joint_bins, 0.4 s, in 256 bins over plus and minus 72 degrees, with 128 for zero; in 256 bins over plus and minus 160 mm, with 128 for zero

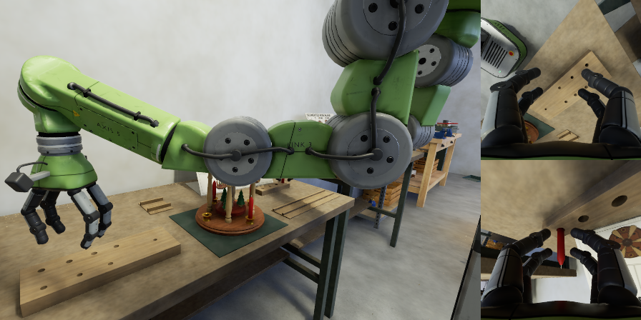R joints 14 12 17 76 138 88 92, 633 -398 824, 44 -38 -82, 65 76 0, 30, tips 18 -23 146, 18 23 147, -18 23 146, -18 -23 146. L joints 41 -1 75 38 122 145 -57, 431 504 921, 0 0 -100, 74 67 0, 63, tips 19 39 146, 18 -39 147, -18 -39 147, -18 38 146. Torso joints 692. Base. Camera -56 556 1160, 71 -67 -22, -68 -73 5

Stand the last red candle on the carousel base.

128 128 128 128 128 128 128 31 128 135 128 128 122 128 128 122 128 128 133 128 128 128 128 128 128 128 128 126 128 128 128 128 128 128 128 128 128 128 128 128 128 128 128 128
